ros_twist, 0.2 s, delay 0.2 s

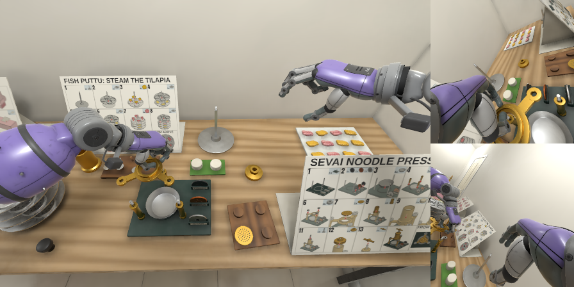R 449 -183 362, 32 38 -87, 56 66 50, 60, tips 15 10 124, 24 85 125, 7 85 125, -10 40 66. L 433 167 159, -1 2 -100, -68 74 2, 5, tips 18 -32 107, 18 -59 109, 6 -45 63, -10 -43 56. Base. Head 0 48. Camera 99 0 621, 67 0 -74, 0 -100 0

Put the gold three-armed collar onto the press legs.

right_twist: {linear: {x: 0.000, y: 0.000, z: 0.000}, angular: {x: 0.00, y: 0.00, z: 0.00}}
right_gripper: {position: 0.059}
right_thumb: {thumb_x: 0.000, thumb_y: 0.000, thumb_z: 0.000}
right_index: {index_x: 0.000, index_y: 0.000, index_z: 0.000}
right_middle: {middle_x: 0.000, middle_y: 0.000, middle_z: 0.000}
right_ring: {ring_x: 0.000, ring_y: 0.000, ring_z: 0.000}
left_twist: {linear: {x: -0.045, y: -0.024, z: -0.008}, angular: {x: 0.04, y: 0.02, z: 0.09}}
left_gripper: {position: 0.000}
left_thumb: {thumb_x: 0.000, thumb_y: 0.000, thumb_z: 0.000}
left_index: {index_x: 0.000, index_y: 0.000, index_z: 0.000}
left_middle: {middle_x: 0.000, middle_y: 0.000, middle_z: 0.000}
left_ring: {ring_x: 0.000, ring_y: 0.000, ring_z: 0.000}
cmd_vel: {linear: {x: 0.000, y: 0.000}, angular: {z: 0.00}}
head: {pan: 0.00, tilt: 0.00}
